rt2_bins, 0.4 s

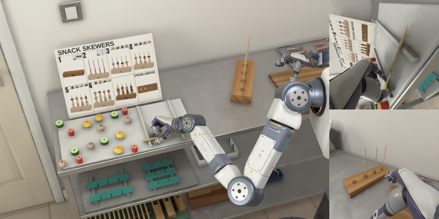R 468 117 153, -1 48 -88, 95 28 14, 96, tips 15 -12 123, 21 106 124, 4 106 125, -13 107 122, -28 104 102. L 232 678 27, -18 68 -71, -97 -25 0, 11, tips 15 -28 125, 15 -66 126, 6 -43 74, -10 -40 66, -21 -39 59. Base. Camera -885 645 1261, 72 -1 -69, -2 -100 -1

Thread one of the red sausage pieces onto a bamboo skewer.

0 128 128 128 128 128 128 0 128 128 128 128 128 128 128 128 128 128 128 128 128 128 128 128 128 128 128 128 128 249 128 124 128 129 133 128 128 128 128 128 128 128 128 128 128 128 128 128
